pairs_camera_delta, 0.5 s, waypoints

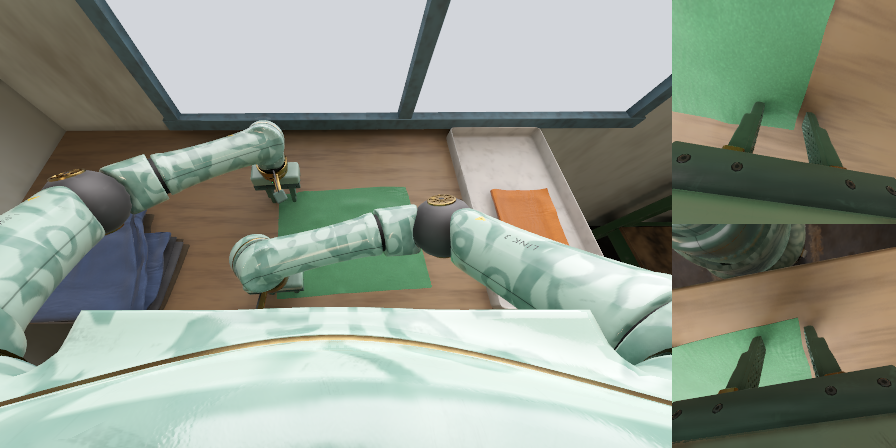R -121 152 584, 0 44 90, -100 6 -3, 46. L -145 -74 694, 0 44 90, -100 6 -3, 45. Base. Head 0 64. Camera 1385, 0 -44 -90

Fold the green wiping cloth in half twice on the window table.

R: position x=+5 y=+1 z=+2 rotation rx=+0.0 ry=-0.6 rz=+0.2 grip=-13 | L: position x=+4 y=+1 z=+3 rotation rx=-0.4 ry=-0.2 rz=+0.1 grip=-12 | base forward=+0 left=+0 turn_left=+0.0
